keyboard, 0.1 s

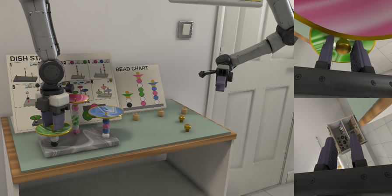R 352 334 1341, -26 44 -86, 13 90 42, 26. L -277 376 901, 0 100 0, 88 0 -48, 33. Base. Camera 1304, 2 29 96, 100 -5 0

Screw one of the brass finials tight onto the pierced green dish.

L> r1 q11
